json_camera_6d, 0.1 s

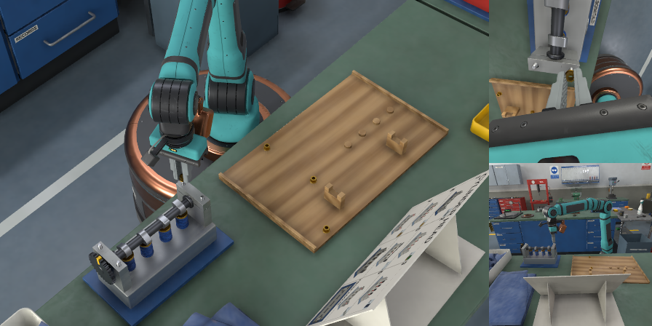R -133 25 1744, 2 64 77, -92 -30 27, 12. Camera 1533, -2 -64 -77
{"arm": {"position": [-0.133, 0.025, 1.744], "rotation": [-0.403, 0.706, -0.582, -0.915, -0.296, 0.273], "gripper": 0.012}}

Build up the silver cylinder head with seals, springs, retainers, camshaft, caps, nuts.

{"arm": {"position": [-0.133, 0.026, 1.746], "rotation": [-0.403, 0.706, -0.582, -0.915, -0.296, 0.274], "gripper": 0.000}}
